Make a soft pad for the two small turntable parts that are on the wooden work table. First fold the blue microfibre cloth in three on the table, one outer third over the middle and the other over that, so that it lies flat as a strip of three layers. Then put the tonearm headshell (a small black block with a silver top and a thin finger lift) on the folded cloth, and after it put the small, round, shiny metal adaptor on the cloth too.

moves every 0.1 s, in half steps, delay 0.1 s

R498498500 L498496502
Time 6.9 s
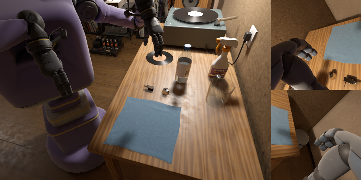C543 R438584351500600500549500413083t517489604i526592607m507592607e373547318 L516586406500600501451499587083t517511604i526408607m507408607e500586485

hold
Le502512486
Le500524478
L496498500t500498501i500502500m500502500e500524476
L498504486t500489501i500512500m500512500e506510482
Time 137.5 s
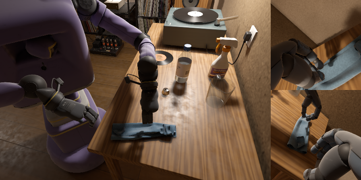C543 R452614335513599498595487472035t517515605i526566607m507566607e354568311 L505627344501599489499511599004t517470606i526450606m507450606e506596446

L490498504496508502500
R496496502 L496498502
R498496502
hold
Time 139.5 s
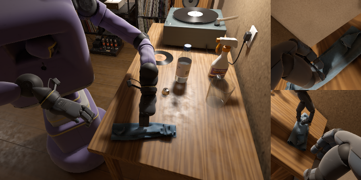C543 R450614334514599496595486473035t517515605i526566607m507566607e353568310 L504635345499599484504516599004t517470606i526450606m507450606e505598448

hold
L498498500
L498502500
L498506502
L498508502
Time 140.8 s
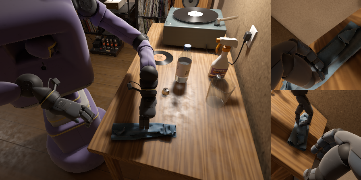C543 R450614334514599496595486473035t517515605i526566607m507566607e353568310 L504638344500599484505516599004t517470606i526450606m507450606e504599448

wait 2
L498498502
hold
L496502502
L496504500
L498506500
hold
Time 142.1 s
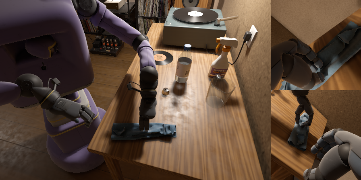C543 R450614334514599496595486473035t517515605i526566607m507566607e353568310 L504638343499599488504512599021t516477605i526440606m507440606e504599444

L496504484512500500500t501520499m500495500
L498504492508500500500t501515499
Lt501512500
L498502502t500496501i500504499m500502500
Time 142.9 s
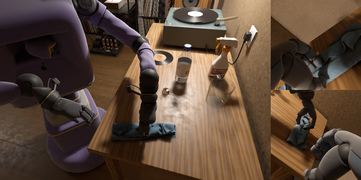C543 R450614334514599496595486473035t517515605i526566607m507566607e353568310 L504639340499600494504506600007t518469602i526446603m507446603e503599440

L498498500t500498500i500506499m500501501
Lt499505502i500503501m500499502
Lt499505502i500502501m500500502
Lt499505502i500501501m500499502
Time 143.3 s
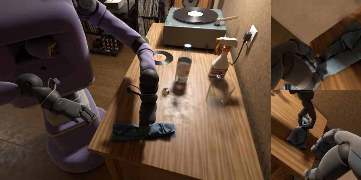C543 R450614334514599496595486473035t517515605i526566607m507566607e353568310 L504639340499600494504506600005t517470603i526449604m507449604e503599440

Lt499504502i500501501m500499502
Li500500501
Lt500503501i500500501
L498500500t500504501i500499501m500498501
L498500492t500514503i500487503m500486503
L498502486502500498500t500528502i500470503m500475504
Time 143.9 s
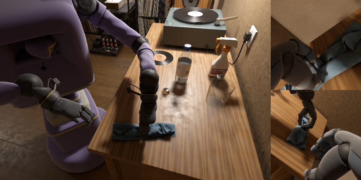C543 R450614334514599496595486473035t517515605i526566607m507566607e353568310 L504638339499600494504507600012t517475605i526447606m507447606e503599439

L496502482504500498500t500533500i500462501m500464501
L496506484t500531497i500466497m500468498
L496506486504500500500t500529493i500476495m500475495
L496504488t500522493i500492498m500492498
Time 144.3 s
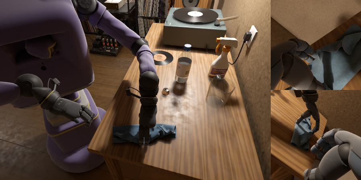C543 R450614334514599496595486473035t517515605i526566607m507566607e353568310 L504639335500600496504504600083t517508605i526408606m507408606e502599434

L498502490t500515494i500499500m500499500
L498498492500500500500i500503501m500503501
Lt500498501
Lt500491504
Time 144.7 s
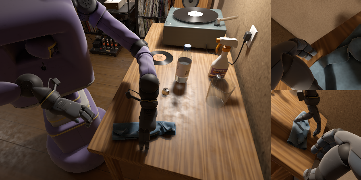C543 R450614334514599496595486473035t517515605i526566607m507566607e353568310 L504639334500600497504503600083t517521600i526407606m507407606e502599431

Lt500490504
Lt500493503
Lt500495502
Lt500496501
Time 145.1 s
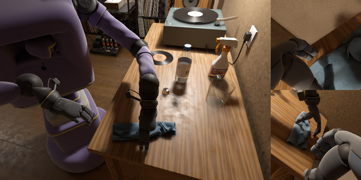C543 R450614334514599496595486473035t517515605i526566607m507566607e353568310 L504639334500600497504503600083t517513603i526407606m507407606e502599431

L498494500t500485502i500509500m500509500
L498484500t500487502i500513500m500513500
L496472502t500483501i500512500m500512500
L490460506498504500500t500487500i500512500m500512500
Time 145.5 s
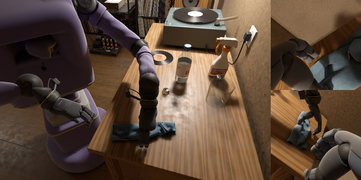C543 R450614334514599496595486473035t517515605i526566607m507566607e353568310 L504636334500600497504503600066t517500606i526418606m507418606e503598431

L484458508498512500500t500487500i500512500m500512500
L480464510498522500500t500487500i500512500m500512500
L478472510498530500500t500487500i500512500m500512500
L474478512496532500500t500489500i500512500m500512500
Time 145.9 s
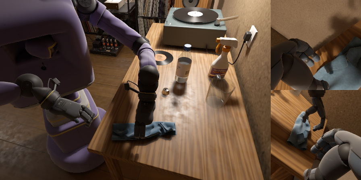C543 R450614334514599496595486473035t517515605i526566607m507566607e353568310 L500629335499600496519504598036t517484606i526432607m507432607e505596432

L472482514496532502500t500491500i500512500m500512500
L472486516496534502500t500501500i500501500m500501500
L472488514498534500500t501492498i500506498m500503499
L472494514498532500500t500497500i500504500m500504500
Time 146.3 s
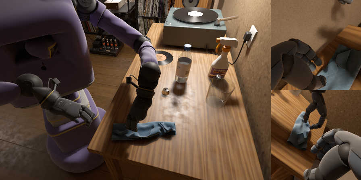C543 R450614334514599496595486473035t517515605i526566607m507566607e353568310 L495627338497600494542507590022t517478605i526440606m507440606e505595433

L472496516498532502500t500497500i500505500m500505500
L474500516498534502500t499499501i500503501m500503501
L476500514498532500500t500491498i500506498m500503499
L480500512500524500500t500501500i500501500m500501500
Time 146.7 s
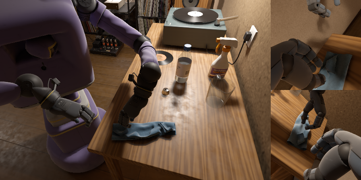C543 R450614334514599496595486473035t517515605i526566607m507566607e353568310 L489627341495600493563509577011t517473605i526446606m507446606e505595432

L488498508500514500500t500501500
L494496504500506500500
hold
hold
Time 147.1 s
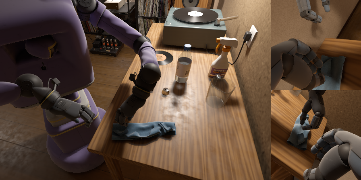C543 R450614334514599496595486473035t517515605i526566607m507566607e353568310 L488627342494600494568509573012t517473605i526446606m507446606e505595432

L496510498
L492524496498500502500
L492536496
L492538496498498502500
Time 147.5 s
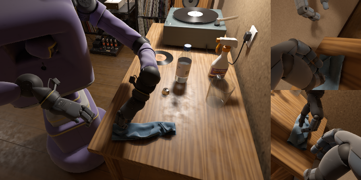C543 R450614334514599496595486473035t517515605i526566607m507566607e353568310 L487632341493600493568510573012t517474605i526446606m507446606e504597432

L496530498
L498520500
L498508502
hold
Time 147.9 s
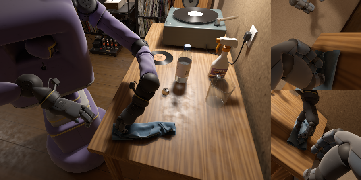C543 R450614334514599496595486473035t517515605i526566607m507566607e353568310 L487637341493599493567510574012t517474605i526446606m507446606e502599432

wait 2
L498498500
L498500500
L498502500
L496504500
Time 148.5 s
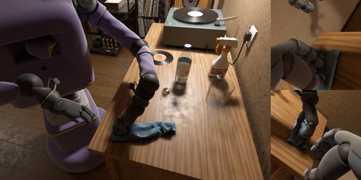C543 R450614334514599496595486473035t517515605i526566607m507566607e353568310 L487638341493599492567510574012t517474605i526446606m507446606e502599432

L496504500
L498504502
L498504502
hold
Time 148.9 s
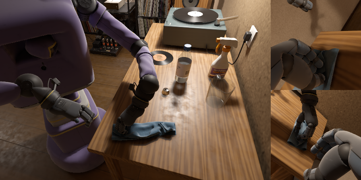C543 R450614334514599496595486473035t517515605i526566607m507566607e353568310 L487638341493599492567511573012t517473605i526446606m507446606e502599432

hold
L494504496502502498500t500514500i500487500m500487500
L486504488508502494500t500530499i500476500m500475500
L480504484510502492500t501544496i500469501m500472501
L480506484512500490500t501544491i500473499m500474500
